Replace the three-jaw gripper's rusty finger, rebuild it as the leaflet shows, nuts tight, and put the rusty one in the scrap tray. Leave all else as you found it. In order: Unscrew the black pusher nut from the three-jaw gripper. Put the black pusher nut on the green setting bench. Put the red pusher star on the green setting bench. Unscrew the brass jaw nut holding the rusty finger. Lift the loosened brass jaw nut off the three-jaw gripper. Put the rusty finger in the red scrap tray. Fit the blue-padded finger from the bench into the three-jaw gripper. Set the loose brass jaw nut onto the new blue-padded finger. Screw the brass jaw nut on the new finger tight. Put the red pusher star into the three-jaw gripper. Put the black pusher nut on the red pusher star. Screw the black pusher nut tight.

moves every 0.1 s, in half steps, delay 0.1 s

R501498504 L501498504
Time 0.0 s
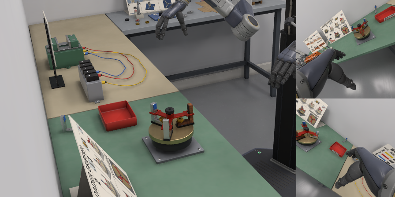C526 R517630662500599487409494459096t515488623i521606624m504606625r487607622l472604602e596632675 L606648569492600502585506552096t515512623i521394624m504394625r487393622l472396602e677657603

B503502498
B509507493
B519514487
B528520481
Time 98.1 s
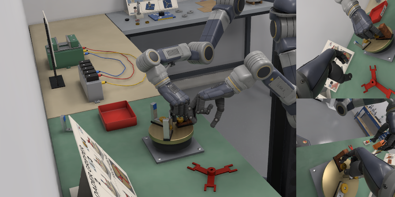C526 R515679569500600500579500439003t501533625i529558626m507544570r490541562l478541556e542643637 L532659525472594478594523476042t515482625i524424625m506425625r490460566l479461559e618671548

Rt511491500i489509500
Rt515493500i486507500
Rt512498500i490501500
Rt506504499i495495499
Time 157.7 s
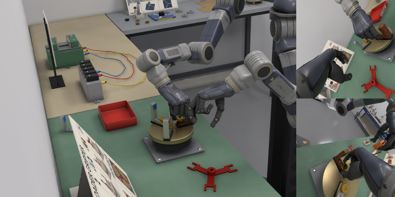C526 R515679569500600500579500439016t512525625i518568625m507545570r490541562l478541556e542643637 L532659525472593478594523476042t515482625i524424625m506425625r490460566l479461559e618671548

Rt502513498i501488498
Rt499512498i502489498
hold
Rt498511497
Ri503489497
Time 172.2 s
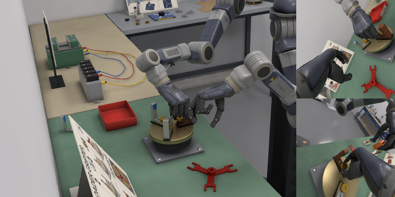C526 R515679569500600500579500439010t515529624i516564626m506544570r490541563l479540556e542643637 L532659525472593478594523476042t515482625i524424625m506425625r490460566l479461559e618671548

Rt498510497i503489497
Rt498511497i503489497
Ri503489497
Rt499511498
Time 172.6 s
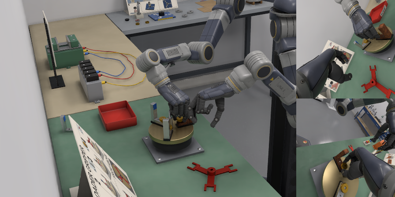C526 R515679569500600500579500439009t511530624i518563626m506544570r490541563l479540556e542643637 L532659525472593478594523476042t515482625i524424625m506425625r490460566l479461559e618671548

Rt500511498i502488497
Rt500511498
Rt501511498i501488497
Rt498498500i502501499
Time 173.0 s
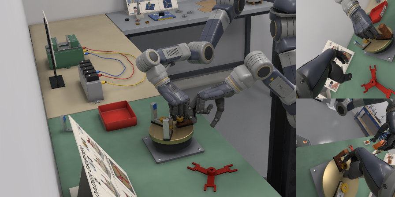C526 R515679569500600500579500439007t508531624i521562626m506544570r490541563l479540556e542643637 L532659525472593478594523476042t515482625i524424625m506425625r490460566l479461559e618671548

Rt498496500i503504499
Rt499495500i501504500
Rt502496500i498504500
Rt506497500i494503500
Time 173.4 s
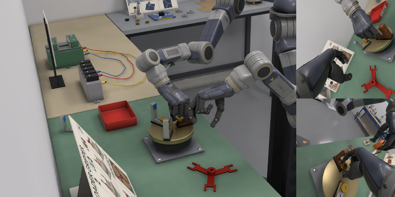C526 R515679569500600500579500439010t505529624i524564625m506544570r490541563l479540556e542643637 L532659525472593478594523476042t515482625i524424625m506425625r490460566l479461559e618671548

Rt509497500i492502500
Rt508500500i494500500
Rt505504500i497495500
Rt502510499i500490499
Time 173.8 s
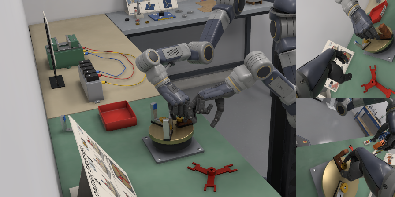C526 R515679569500600500579500439016t513525624i517568626m506544570r490541563l479540556e542643637 L532659525472593478594523476042t515482625i524424625m506425625r490460566l479461559e618671548

Rt501513498i501487498
Rt498511498
Ri501489497
hold
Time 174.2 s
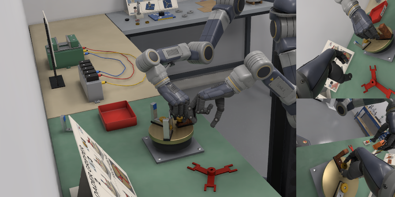C526 R515679569500600500579500439010t515529624i516564626m506544570r490541563l479540556e542643637 L532659525472593478594523476042t515482625i524424625m506425625r490460566l479461559e618671548

Ri502489497
hold
hold
Rt500510497
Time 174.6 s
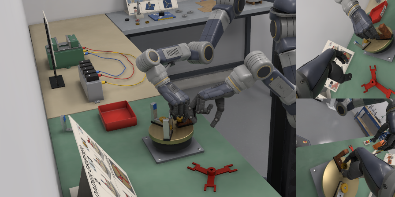C526 R515679569500600500579500439009t513530624i516563626m506544570r490541563l479540556e542643637 L532659525472593478594523476042t515482625i524424625m506425625r490460566l479461559e618671548

hold
Ri502489497
Rt502508498i501491497
Rt501502499i501498498
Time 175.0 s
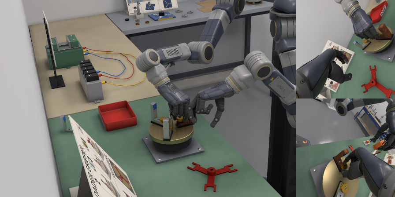C526 R515679569500600500579500439009t512530624i517563626m506544570r490541563l479540556e542643637 L532659525472593478594523476042t515482625i524424625m506425625r490460566l479461559e618671548

Rt500496500i500504499
Rt499495500i500504500
Rt500496500
Rt502498500i499502500
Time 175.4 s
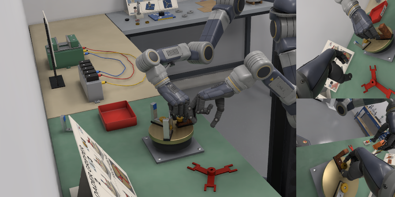C526 R515679569500600500579500439014t512527624i518566625m506544570r490541563l479540556e542643637 L532659525472594478594523476042t515482625i524424625m506425625r490460566l479461559e618671548

Ri498501500
Rt501500500i499500500
Rm500500501
Rt501500501i499500500m500500502r500500502l500500502
Rm500500502r500499503
Rt501499500i499502500m500500502
R503496503m500500502l500500501
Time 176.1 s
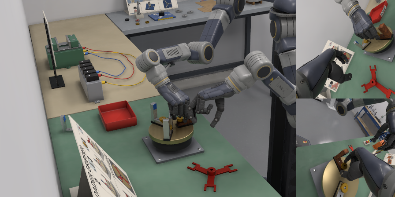C526 R515679569500600500579500439017t514525625i515568626m506544571r490541564l478540558e542643637 L532659525472593478594523476042t515482625i524424625m506425625r490460566l479461559e618671548

R503494503t501506500i500495500m500499503r500500501l501499501
R503496503t500505500
R503498503t500505500i500494500
Rt500501500i500494500
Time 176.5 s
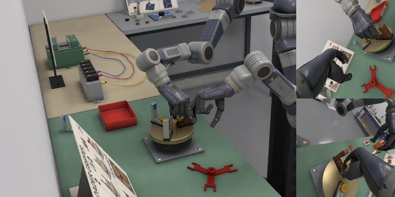C526 R515679569500600500579500439012t515528625i515566626m506543574r490540566l479539559e542643637 L532659525472593478594523476042t515482625i524424625m506425625r490460566l479461559e618671548

Rt500504499i500495499m500500499r500500499
Rt501509497i501492497m500500497r500500497l500500498
Rt501510497i501492497
Rt501511497i501491497m500500497r500500497l501500497
